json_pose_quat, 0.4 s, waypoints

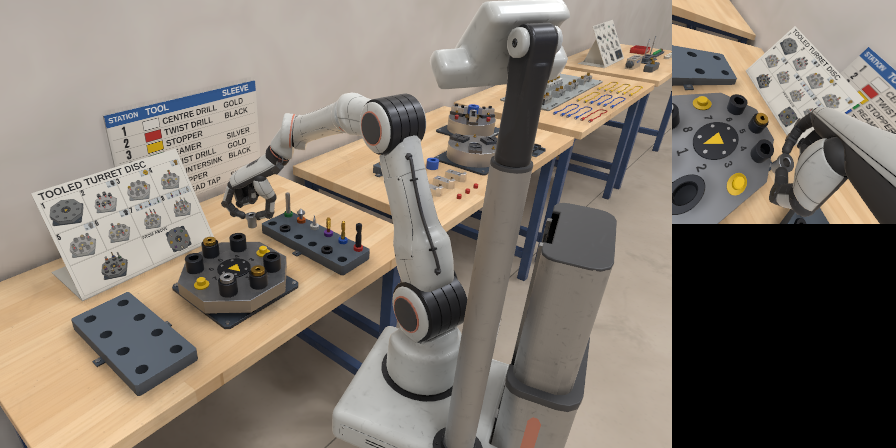R 644 -227 143, -1 -1 -100, 97 25 -2, 14, tips 24 43 155, 28 91 156, 9 64 89, -14 60 80, -31 60 72. Base. Camera -132 803 855, 39 -78 -50, -89 -45 1
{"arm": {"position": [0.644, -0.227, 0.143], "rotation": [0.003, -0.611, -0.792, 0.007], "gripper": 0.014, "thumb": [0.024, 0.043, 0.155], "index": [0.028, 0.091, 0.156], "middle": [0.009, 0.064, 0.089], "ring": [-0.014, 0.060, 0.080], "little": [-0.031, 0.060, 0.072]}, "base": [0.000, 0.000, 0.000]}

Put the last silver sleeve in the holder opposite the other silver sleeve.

{"arm": {"position": [0.667, -0.185, 0.146], "rotation": [0.002, -0.610, -0.792, 0.003], "gripper": 0.000, "thumb": [0.027, 0.067, 0.144], "index": [0.029, 0.069, 0.144], "middle": [0.009, 0.064, 0.088], "ring": [-0.015, 0.060, 0.080]}}
